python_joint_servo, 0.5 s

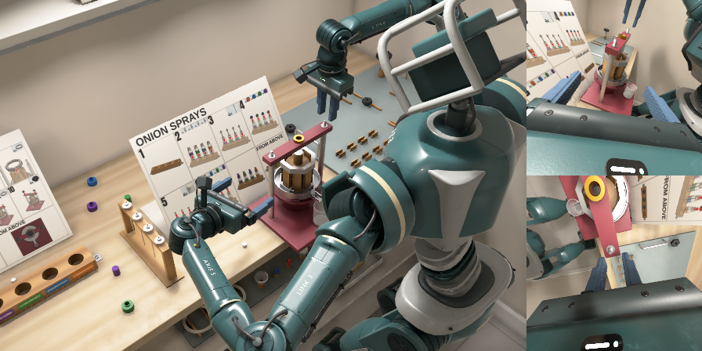R joints 122 18 -97 102 -62 87 -9, 372 -8 262, 3 0 -100, 100 3 3, 27. L joints 131 113 -135 119 -30 65 -82, 327 282 203, 25 -95 -21, -97 -25 0, 109. Torso joints 396. Base. Camera -398 806 1057, 58 -46 -67, -64 -77 -3
right.servo_j([2.121, 0.307, -1.691, 1.788, -1.075, 1.512, -0.163])
right.gripper.move(0.027)
left.servo_j([2.290, 1.971, -2.349, 2.072, -0.523, 1.137, -1.428])
left.gripper.move(0.109)
torso.move(0.396)
base.move(0.000, 0.000, 0.000)

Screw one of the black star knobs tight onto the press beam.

right.servo_j([2.052, 0.521, -1.687, 1.794, -1.135, 1.609, -0.554])
right.gripper.move(0.034)
